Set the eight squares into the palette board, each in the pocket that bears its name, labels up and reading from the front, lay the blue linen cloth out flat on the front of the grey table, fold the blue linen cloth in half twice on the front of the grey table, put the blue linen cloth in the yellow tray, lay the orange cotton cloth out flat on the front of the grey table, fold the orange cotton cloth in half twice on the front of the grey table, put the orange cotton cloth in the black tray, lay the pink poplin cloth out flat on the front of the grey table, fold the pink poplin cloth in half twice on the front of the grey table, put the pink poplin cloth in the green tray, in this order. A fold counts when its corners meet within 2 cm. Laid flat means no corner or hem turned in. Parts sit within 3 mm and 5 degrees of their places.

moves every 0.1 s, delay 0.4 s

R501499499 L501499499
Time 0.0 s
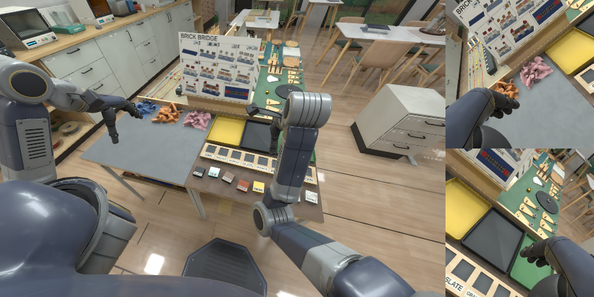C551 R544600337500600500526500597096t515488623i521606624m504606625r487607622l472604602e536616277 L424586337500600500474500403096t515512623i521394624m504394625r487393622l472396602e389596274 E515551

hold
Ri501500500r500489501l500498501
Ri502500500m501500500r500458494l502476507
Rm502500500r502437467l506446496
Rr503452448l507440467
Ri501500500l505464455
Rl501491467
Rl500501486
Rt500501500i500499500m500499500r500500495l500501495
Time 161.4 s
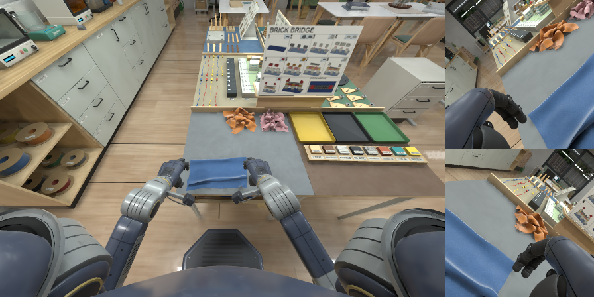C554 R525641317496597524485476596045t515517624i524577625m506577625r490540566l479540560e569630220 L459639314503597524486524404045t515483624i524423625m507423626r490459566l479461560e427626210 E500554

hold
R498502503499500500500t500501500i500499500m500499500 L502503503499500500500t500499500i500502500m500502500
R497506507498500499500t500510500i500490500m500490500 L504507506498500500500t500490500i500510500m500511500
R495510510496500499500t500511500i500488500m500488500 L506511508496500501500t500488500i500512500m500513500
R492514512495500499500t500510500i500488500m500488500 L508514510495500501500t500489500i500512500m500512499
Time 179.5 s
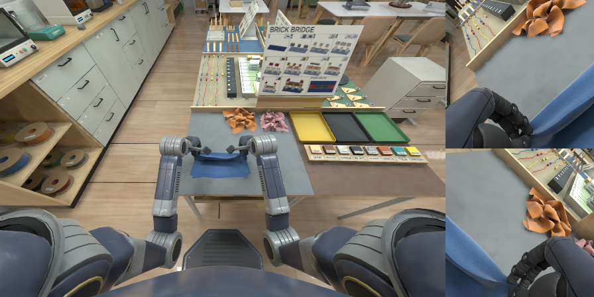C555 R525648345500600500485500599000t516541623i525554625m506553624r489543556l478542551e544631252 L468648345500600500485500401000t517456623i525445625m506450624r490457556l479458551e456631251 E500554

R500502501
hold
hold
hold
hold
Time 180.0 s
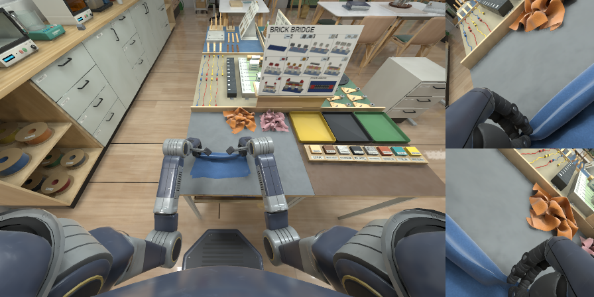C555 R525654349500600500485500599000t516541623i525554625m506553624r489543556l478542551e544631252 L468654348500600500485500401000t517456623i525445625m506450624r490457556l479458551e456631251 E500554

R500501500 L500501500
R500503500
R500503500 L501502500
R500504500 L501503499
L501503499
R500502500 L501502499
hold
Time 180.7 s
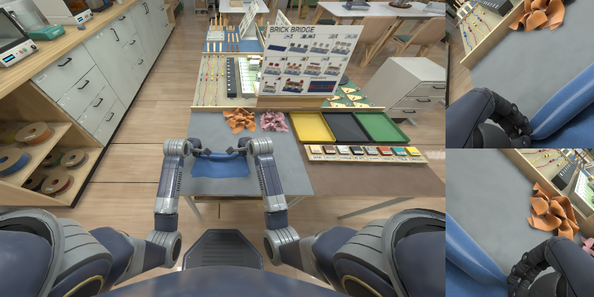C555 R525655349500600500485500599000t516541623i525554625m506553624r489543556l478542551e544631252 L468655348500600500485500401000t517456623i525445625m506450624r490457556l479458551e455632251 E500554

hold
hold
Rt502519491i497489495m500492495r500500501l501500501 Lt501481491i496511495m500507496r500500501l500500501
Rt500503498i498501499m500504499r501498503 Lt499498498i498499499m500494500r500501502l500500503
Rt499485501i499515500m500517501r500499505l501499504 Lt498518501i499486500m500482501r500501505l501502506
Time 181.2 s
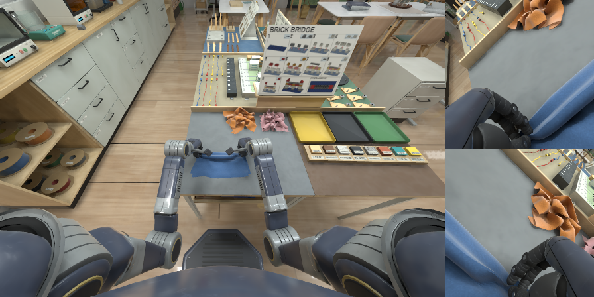C555 R525656350500600500485500599000t516541623i525554625m506552624r489543556l478542551e544631252 L469656348500600500485500401000t517456623i525445625m506450624r490457556l479458551e455632250 E500554

Rt499478502i499518500m500519501r500499505l501498504 Lt498525502i500484500m500478502r500502505l501502506
Rt499479502i500518500m500516501r500499504 Lt498524502i500484500m500481501
Rt499489501i500508501r500500502l500500502 Lt500512501i500492500m500491500r500500502l500501503
Ri500502500r500500502l500500502 Lt500504500r500500502
Rr500500502 Lr500500502
Rr500500502l500500502 Lt500499500m500501500r500500502
Rr500500502 Lr500500502
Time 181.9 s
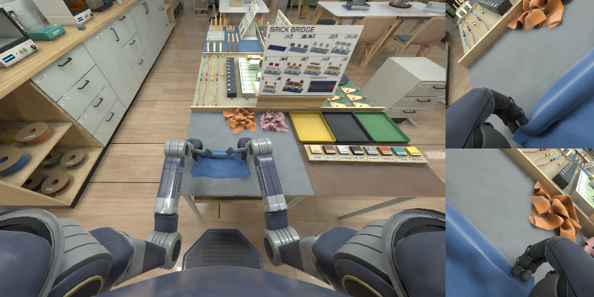C555 R525656349500600500485500599035t515523624i524572625m506572625r490541562l479540555e544631252 L469656348500600500485500401034t515477624i524428625m506428625r490459562l479460557e455632250 E500554

Rl500500501
Rt500501500r500499501 Lr500501501
Rl500499501
hold
R500497499 L500497499
R500492499 L500492499
R500484500l501500500 L500484499
R500475500 L500476500
R504471498 L497472500
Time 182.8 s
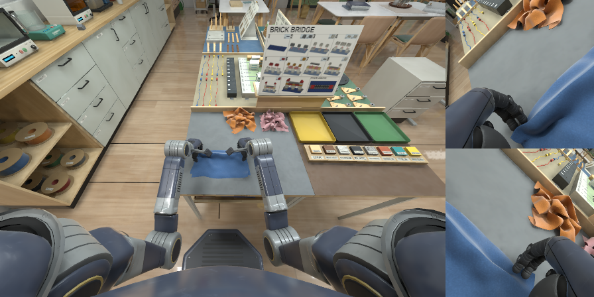C555 R525656349500600500485500599040t515519625i523574625m506575625r490540566l478539559e544631252 L469656348500600500485500401040t515481624i524425625m506426625r490460566l479461559e455632250 E500554

R509472495m500499500 L491472497
R515477492 L483476494
R522482489 L477482492
R525486488 L475486492
R523488489 L477488492
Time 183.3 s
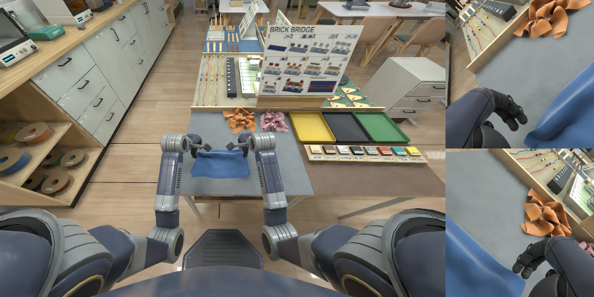C555 R525647349500600500485500599040t515519625i523574625m506575625r490540566l479539559e542630256 L468647348500600500485500401040t515481624i524425625m506426625r490460566l479461559e457631254 E500554

R518491491 L481491493
R513493493 L487494495
R508496495 L493497496
L497498498
hold
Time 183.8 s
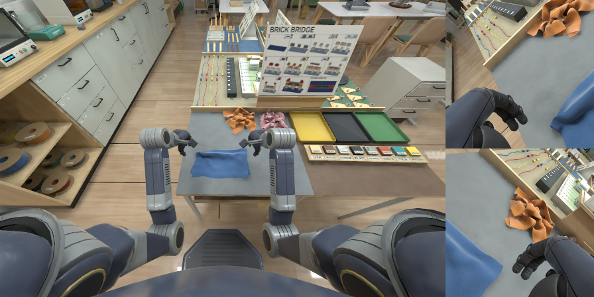C555 R536637344500600501485499599040t515519625i523574625m506574625r490540566l479539559e544630256 L457637345500600500485500401040t515481624i524425625m506426625r490460566l479461559e457630257 E500554

hold
hold
L502502497500502500500t500495500i500505500m500504500
L505504494500505500500
L508507491500509500500t500495500i500505500m500504500
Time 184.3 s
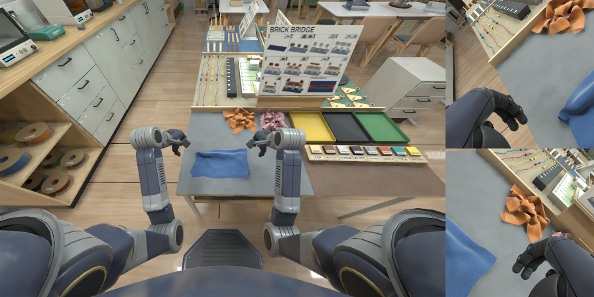C555 R540635342500600500485500599040t515519625i523574625m506574625r490540566l479539559e544631256 L453635343500600500485500401040t515481624i524425625m506426625r490460566l479461559e456630258 E500554

R500499499 L510509489500513500500t500496500i500505500m500504500
L511511487500515500500i499501500m500501500
L512512486500515500500t501489497i499505499m500505499r500500498l500500499
L512512486500515500500t500497499i500502500m500501500r499500500l500500501
L511512486500515500500t500491498i500506499m500505499r500500498l500500499
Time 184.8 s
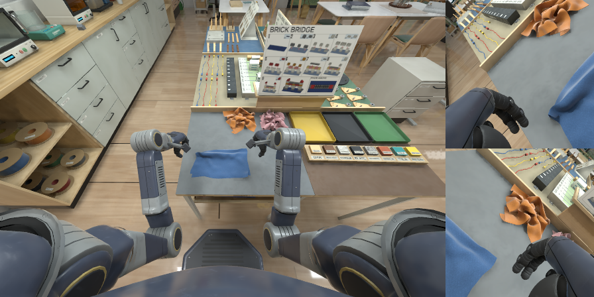C555 R540635342500600500485500599040t515519625i523574625m506574625r490540566l479539559e544631256 L455638341500600500475500403029t515475624i524431625m506430625r490460566l479461559e455631255 E500554

L511513487500515500500t499502501i500499500m500500501r500500501l500500501
L511514487500515500500t499505502m500499501
L509515488500512500500i500497501
L506516491500509499500
L504517494500506499500
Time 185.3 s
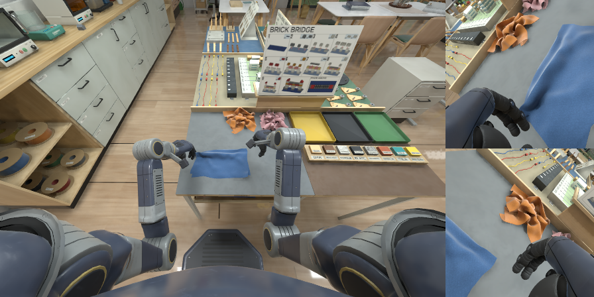C555 R540635342500600500485500599040t515519625i523574625m506574625r490540566l479539559e544631256 L462645334499600500448500414015t516466623i524437625m506436624r490460565l479461559e452632248 E500554

L502518497500502500500
L501515498
L501510499
hold
hold
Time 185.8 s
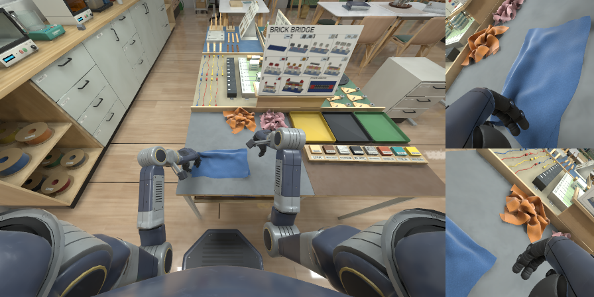C555 R540635342500600500485500599040t515519625i523574625m506574625r490540566l479539559e544631256 L465654329500600500434500425023t515472625i524434625m506434625r490460566l479461560e450633242 E500554

hold
Lt501493499i500505500m500505500
hold
Lt500494500i500505500m500505500
Lt500496500i500505500m500505500
Lt500497500i500505500m500505500
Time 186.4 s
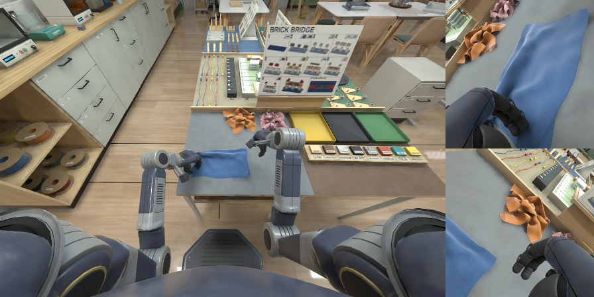C555 R540635342500600500485500599040t515519625i523574625m506574625r490540566l479539559e544631256 L466657329500600500434500425022t514472625i523435625m506434625r490460566l479461560e449633240 E500554

Lt500496500i500505500m500505500
Lt500496500i500505500m500505500
Lt500495500i500505500m500505500
Lt500495500i500506500m500505500
Lt500494500i500506499m500505500
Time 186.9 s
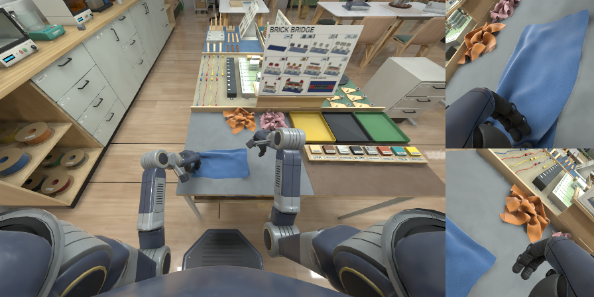C555 R540635342500600500485500599040t515519625i523574625m506574625r490540566l479539559e544631256 L466657329500600501434500425006t515464624i524443625m506443625r490460566l479461560e449633240 E500554

Lt500493499i500506498m500506499
Lt500493498i499504499m500503499
Lt500488496i497506498m500505497r500500498l500500498
Lt501485495i497508497m499507496r500500497l501500497
Lr500500497
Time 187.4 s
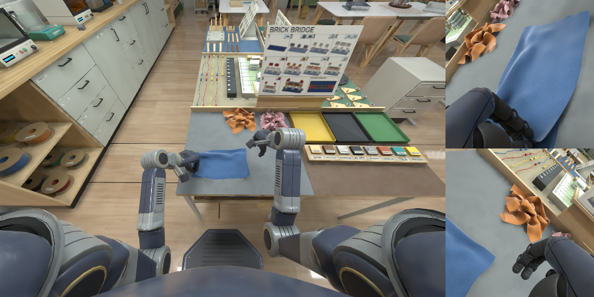C555 R540635342500600500485500599040t515519625i523574625m506574625r490540566l479539559e544631256 L466657329500600501434500425000t515461626i525448626m506448626r490460566l479461560e449633240 E500554

Lt501482493i497510496m499508496r500500497l501499497
L499500499t503473488i495513494m499512493r500500497
L499498500t504468485i494516493m499514492r500500497l500500498
L499497500r500500497l500500498
Lm498513492l500500498
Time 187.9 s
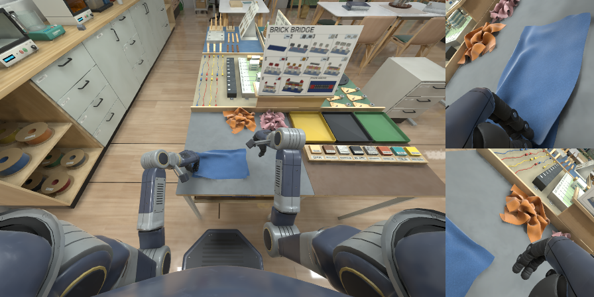C555 R540635342500600500485500599040t515519625i523574625m506574625r490540566l479539559e544631256 L466657329500600500434500425000t515461625i525449626m506449626r490460563l479461557e449633240 E500554

Li494511495r500499498l500499498
Lr500499498l500499498
Lm499514492
Lr500499499l500499499
Ll500499499
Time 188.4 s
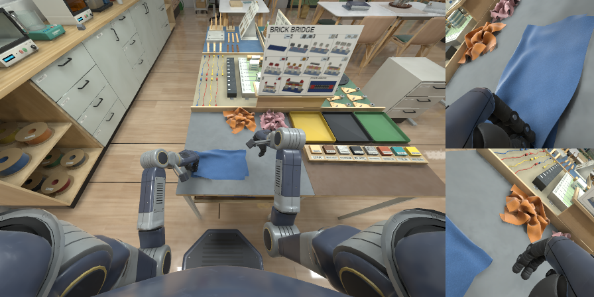C555 R540635342500600500485500599040t515519625i523574625m506574625r490540566l479539559e544631256 L466656329500600500434500425000t513457624i526454624m505450625r490460559l479460553e450633240 E500554

L501497499r499499499
L501494499r499499499
L500489501r500499499
L499484502
L500482503
L501483503
L501486503
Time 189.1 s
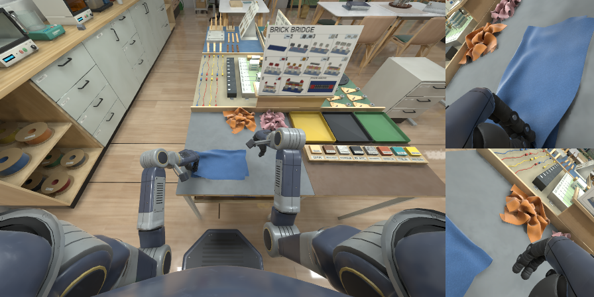C555 R540635342500600500485500599040t515519625i523574625m506574625r490540566l479539559e544631256 L466655329500600500434500425000t514457624i526453625m506450625r490458556l478458551e450633241 E500554

L500490501
L500494500
hold
hold
L500499499
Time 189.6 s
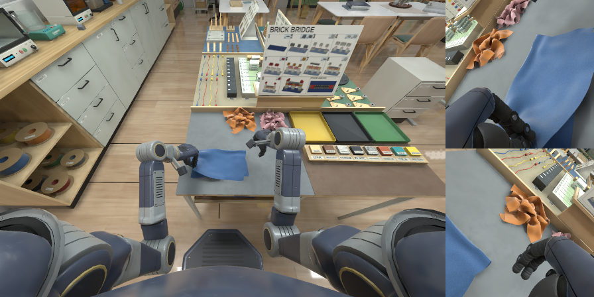C555 R540635342500600500485500599040t515519625i523574625m506574625r490540566l479539559e544631256 L466647331500600500434500425000t514457624i526453625m506450625r490457556l478458551e452632247 E500554

hold
R498500498500499500500t500506500i500496501m500496501
R496502495500497500500
R492504490500494500500t500506500i500495500m500495500
R488506486500491500500t500503499m500498499
R485508483500488500500t501511497i500493498m500494498r500500498l500500499
R483509481500487500500t500504499i500498499m500498499r500501500l499500500
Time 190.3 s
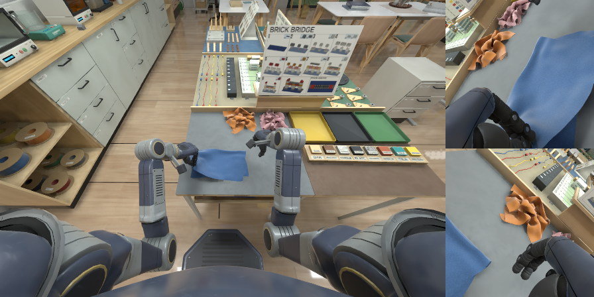C555 R540635342500600500485500599038t515521625i524573625m506573625r490540566l479539559e544631256 L466645331500600500434500425000t514457624i526453625m506450625r490457556l478458551e452632248 E500554

R483509481500487500500t501510498i499495499m500495499r500501498l500500498
R483510482500487500500t501515495i499493498m500492497r500500497l501500497
R483510482500487501500t499494501i500501501m500501501r500500501l501500501
R484510482500487501500t499488503i501504502r500500502l500500502
R485509482500487500500r500500502
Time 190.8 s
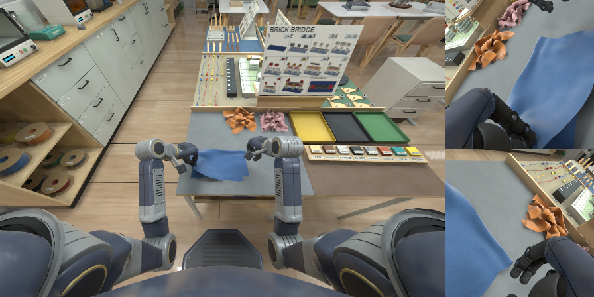C555 R533639335500600500467500594019t516532623i524565624m506566624r490540565l479539559e547632248 L466645331500600500434500425000t514457624i526453625m506450625r490457556l478458551e452632248 E500554

R485509482500487500500r500500501
R486512485500489500500
R489516489500492500500
R493519493500495500500
R498521497
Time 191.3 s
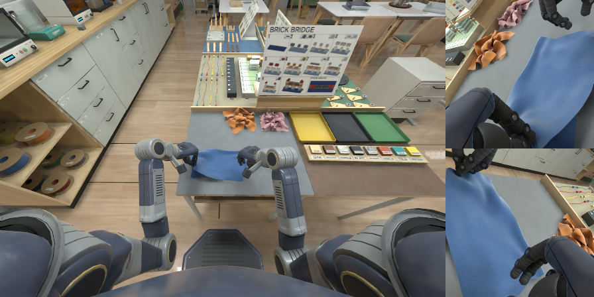C555 R524645325500600500445500583023t515528624i524566625m506566625r490540566l479539559e551633240 L466645331500600500434500425000t514457624i526453625m506450625r490457556l478458551e452632248 E500554

R500519499
R500512500
R500506499
R500503499
Ri500501500
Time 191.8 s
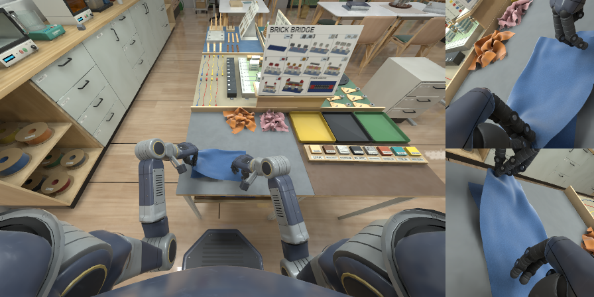C555 R519654321500600500434500575024t515527624i524566626m506566625r490540566l479539559e554632234 L466645331500600500434500425000t514457624i526453625m506450625r490457556l478458551e452632248 E500554

hold
Ri500502500
Rt500505500i500496500m500496500
hold
Rt500505500m500496500
Rt500504500i500496500m500496500
Rt500504500i500496500m500496500
